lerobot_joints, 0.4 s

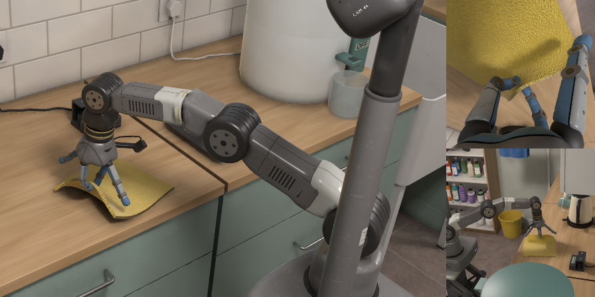R joints -25 61 36 0 77 -77, 524 231 48, 9 4 -99, -21 98 2, 6, tips 0 -10 123, 93 0 111, 0 10 123, -92 0 112. Torso joints 190. Camera -547 958 986, 59 -61 -54, -67 -74 10
{"j1.pos": -24.7, "j2.pos": 61.2, "j3.pos": 35.8, "j4.pos": -0.3, "j5.pos": 77.2, "j6.pos": -77.4, "grip.pos": 5, "thumb_x.pos": 0.0, "thumb_y.pos": -9.9, "thumb_z.pos": 123.1, "index_x.pos": 92.9, "index_y.pos": 0.0, "index_z.pos": 111.5, "middle_x.pos": 0.0, "middle_y.pos": 9.5, "middle_z.pos": 123.2, "ring_x.pos": -92.2, "ring_y.pos": 0.0, "ring_z.pos": 112.0, "t1.pos": 190.3}

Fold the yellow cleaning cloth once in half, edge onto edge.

{"j1.pos": -22.6, "j2.pos": 60.4, "j3.pos": 34.5, "j4.pos": 2.2, "j5.pos": 79.4, "j6.pos": -79.7, "grip.pos": 0, "thumb_x.pos": 0.0, "thumb_y.pos": -4.9, "thumb_z.pos": 120.1, "index_x.pos": 90.7, "index_y.pos": 0.0, "index_z.pos": 113.7, "middle_x.pos": 0.0, "middle_y.pos": 2.8, "middle_z.pos": 119.5, "ring_x.pos": -88.4, "ring_y.pos": 0.0, "ring_z.pos": 114.9, "t1.pos": 190.3}
